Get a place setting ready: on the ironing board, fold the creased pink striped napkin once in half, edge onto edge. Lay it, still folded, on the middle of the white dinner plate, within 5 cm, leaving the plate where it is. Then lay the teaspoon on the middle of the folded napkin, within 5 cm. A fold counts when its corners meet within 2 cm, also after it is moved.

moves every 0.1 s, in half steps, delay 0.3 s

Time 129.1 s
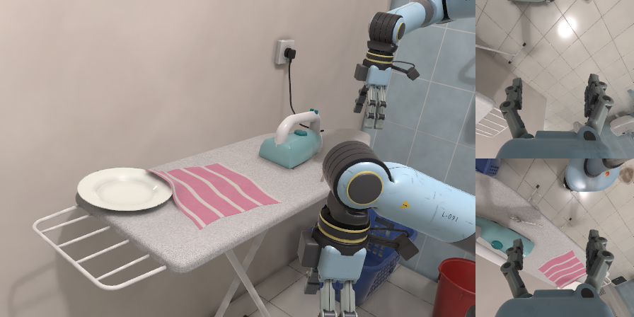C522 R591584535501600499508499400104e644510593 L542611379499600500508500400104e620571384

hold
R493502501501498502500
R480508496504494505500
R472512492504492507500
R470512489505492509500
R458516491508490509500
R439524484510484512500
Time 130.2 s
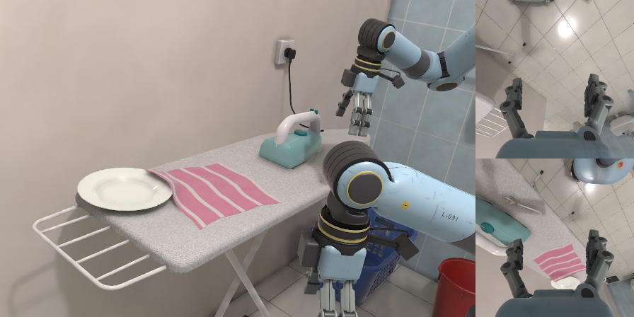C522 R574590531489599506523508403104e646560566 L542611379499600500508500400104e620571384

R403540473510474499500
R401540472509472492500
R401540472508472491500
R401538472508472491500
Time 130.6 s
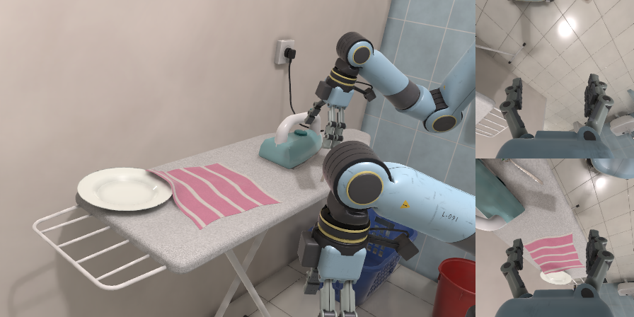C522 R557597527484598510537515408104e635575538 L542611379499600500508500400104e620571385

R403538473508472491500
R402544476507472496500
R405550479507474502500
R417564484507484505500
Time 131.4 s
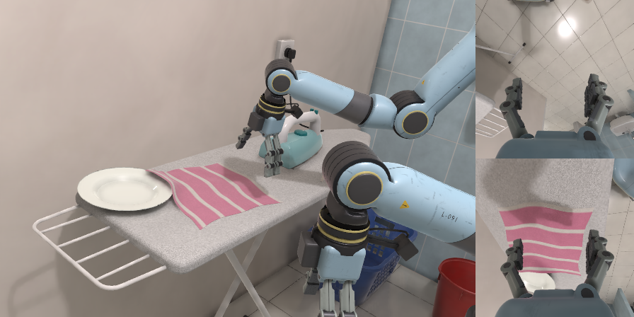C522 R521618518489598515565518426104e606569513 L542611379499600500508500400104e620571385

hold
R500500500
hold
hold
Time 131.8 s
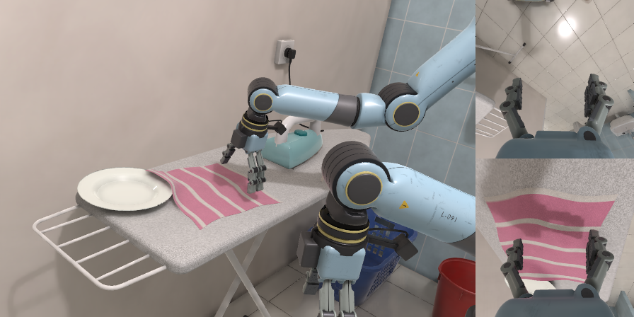C522 R515625518488598515564519426104e601565512 L542611379499600500508500400104e620571385

R500512500
R500522500
R500530500
R499526498498498501500
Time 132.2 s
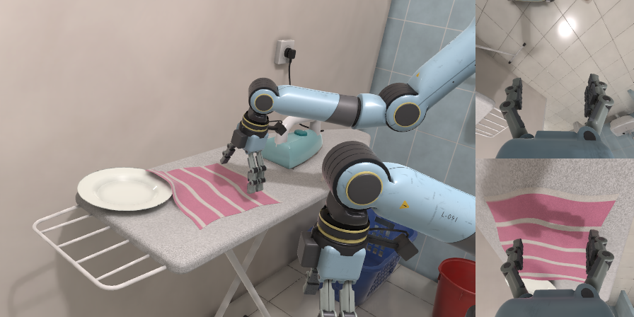C522 R515627518488598515564519426104e602566512 L542611379499600500508500400104e620571384

R500516500
hold
hold
hold
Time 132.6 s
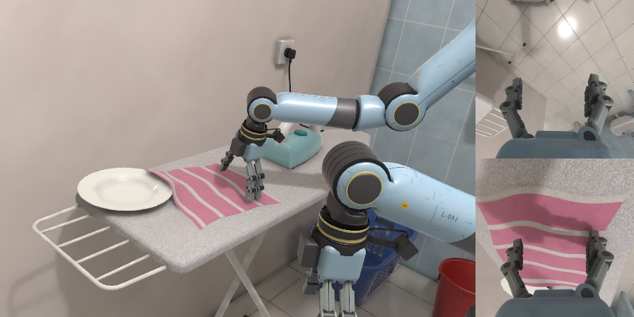C522 R515632518487598514565519426104e601565512 L542611379499600500508500400104e620571384

hold
R500500500
R500502500
R500504500
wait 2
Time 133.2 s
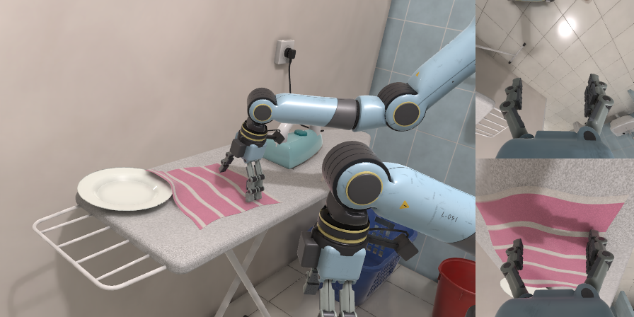C522 R515632518487598514565519426104e601565512 L542611379499600500508500400104e620571384

R499500498
hold
hold
hold
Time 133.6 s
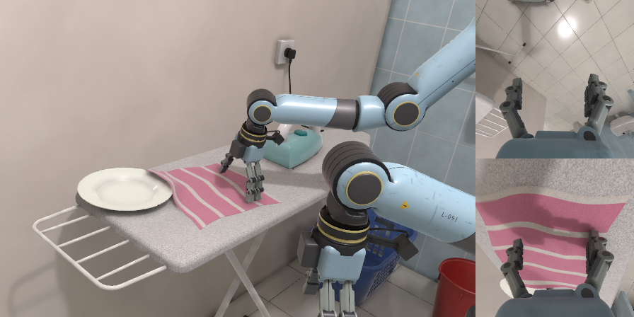C522 R515632518487598514565519426104e601565512 L542611379499600500508500400104e620571384

hold
R501500502
R501502502
hold
R500502500
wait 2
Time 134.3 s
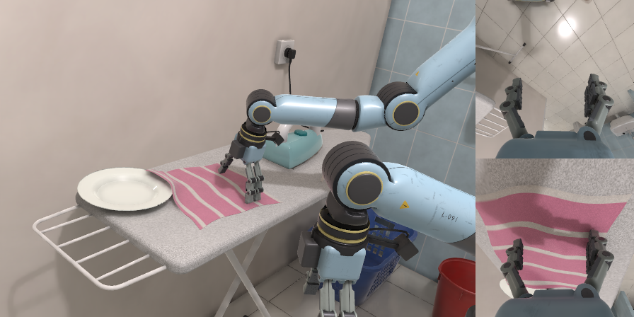C522 R515633518487598514565519426104e601565512 L542611379499600500508500400104e620571384

hold
hold
R500502500
hold
hold
R499502498
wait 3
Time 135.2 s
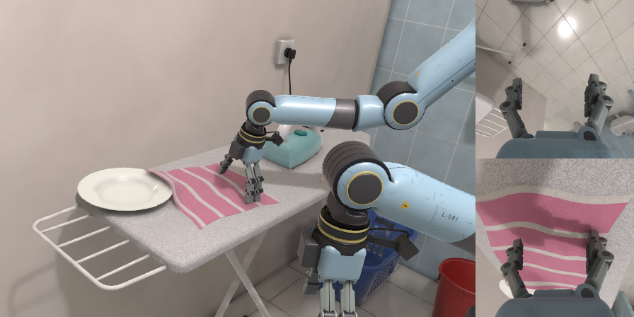C522 R515633518487598514565519426104e600565512 L542611379499600500508500400104e620571384

hold
R510502502
R525502505501498502500
R539504506500494500500
R546506508500494500500
R545506509500494500500
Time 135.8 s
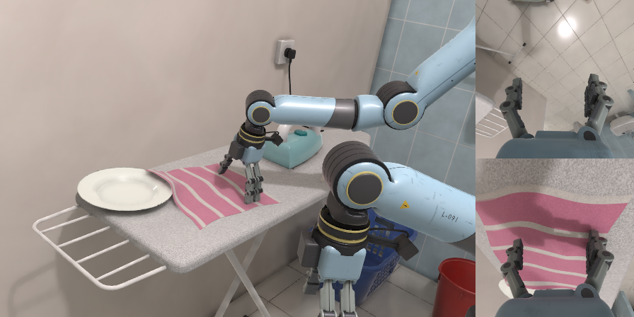C522 R516633518487598514565519427104e602566512 L542611379499600500508500400104e620571384

R543506510503494500500
R545508509503492500500
R546508510502494499500
R546510510502494499500
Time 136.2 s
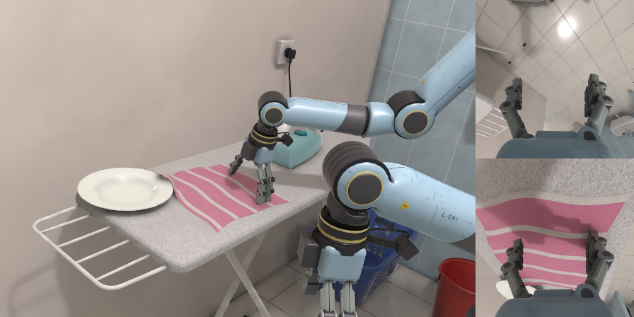C522 R524633519486598513568519429104e611572514 L542611379499600500508500400104e620571384

R546508510502494499500
R538508507503494500500
R522508504503496500500
hold
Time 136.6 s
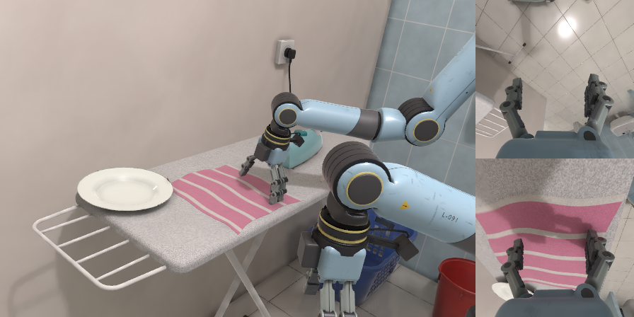C522 R532633521486598512571518432103e619575517 L542611379499600500508500400104e620571384

hold
R504506505
R505506503
R514504498
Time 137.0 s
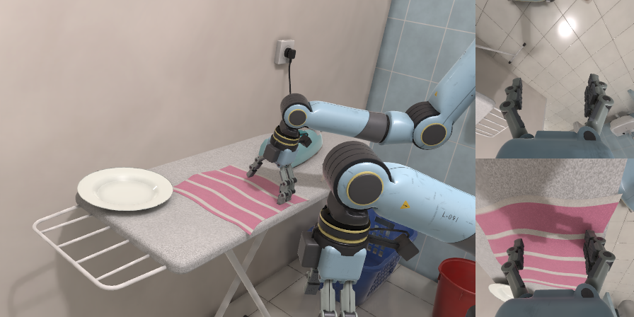C522 R535633521486598512572518433102e622576517 L542611379499600500508500400104e620571384

R523506493
R528506489
R526506491
R518506493
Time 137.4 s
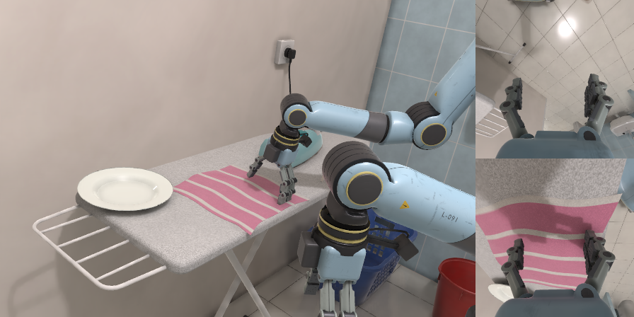C522 R536633520486598512572519433102e624577517 L542611379499600500508500400104e620571385

hold
hold
hold
R503488495
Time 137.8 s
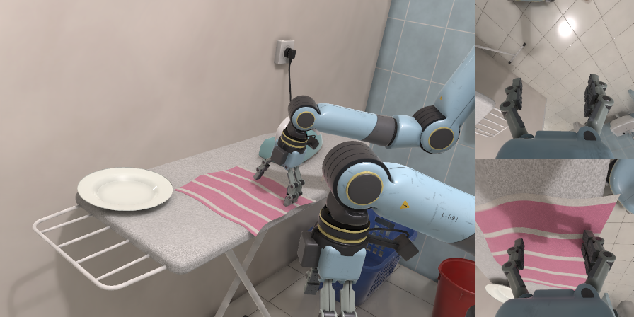C522 R540633519486598512572519433100e627578516 L542611379499600500508500400104e620571384

R501474486
R495472464501498502500
R493484443501496502500
R492492430503496500500
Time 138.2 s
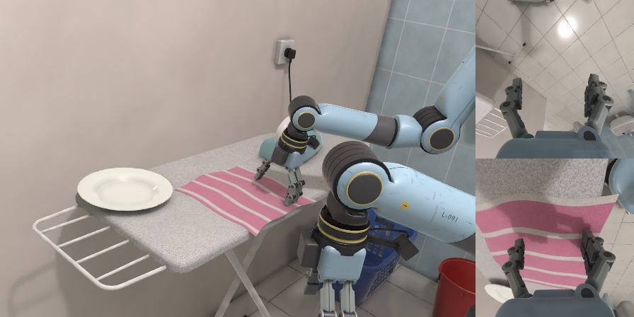C522 R540632518486598512572519433102e627578515 L542611379499600500508500400104e620571384

R492496430504496502500
R491506444
R492520460
R494532481
